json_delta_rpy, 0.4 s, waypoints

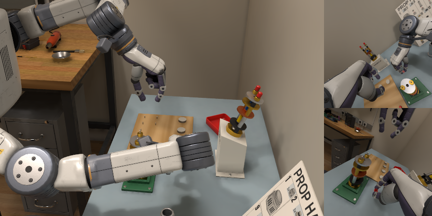R 620 -123 885, -24 20 -95, -3 98 21, 0, tips 15 36 125, 16 58 127, 7 44 68, -10 41 60, -22 40 55. L 561 -40 1046, 2 0 -100, -100 0 -2, 13, tips 15 -27 124, 15 -66 125, 6 -44 74, -10 -41 66, -22 -39 59. Base. Camera 677 -840 1475, -9 86 -50, 99 11 1

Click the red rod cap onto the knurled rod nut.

{"right": {"position": {"x": 7.6, "y": 3.3, "z": -2.4}, "rotation": {"roll": 0.8, "pitch": -13.4, "yaw": 10.7}, "thumb": {"thumb_x": 0.9, "thumb_y": 8.4, "thumb_z": -2.2}, "index": {"index_x": 1.1, "index_y": -8.8, "index_z": -3.0}, "middle": {"middle_x": 0.0, "middle_y": 0.3, "middle_z": -0.6}, "ring": {"ring_x": 0.0, "ring_y": 0.0, "ring_z": 0.1}, "little": {"little_x": 0.3, "little_y": 0.0, "little_z": 0.0}}, "left": {"position": {"x": 0.1, "y": -0.5, "z": -0.1}, "thumb": {"thumb_x": 0.5, "thumb_y": -0.8, "thumb_z": -0.3}, "index": {"index_x": -0.1, "index_y": 0.2, "index_z": -0.4}, "middle": {"middle_x": -0.1, "middle_y": 0.6, "middle_z": -0.2}, "ring": {"ring_x": 0.0, "ring_y": -0.1, "ring_z": -0.2}, "little": {"little_x": 0.4, "little_y": 0.3, "little_z": -0.3}}, "base": {"forward": -0.4, "left": 0.0, "turn_left": 0.0}}
